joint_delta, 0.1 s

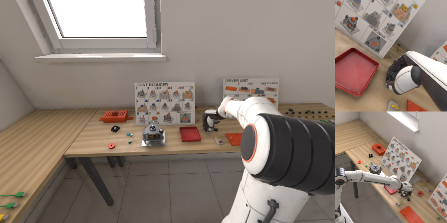R joints 20 9 108 15 34 -45, 646 -143 21, 0 0 -100, 100 -2 0, 16, tips 21 51 176, 33 89 178, 9 88 178, -14 61 79, -31 59 72. Torso joints 280. Base. Camera 30 152 586, 83 -4 -56, -5 -100 0

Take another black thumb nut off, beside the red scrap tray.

R500501502503497498485t500509497i499497499m500494498r500500500l501500500 B500500500
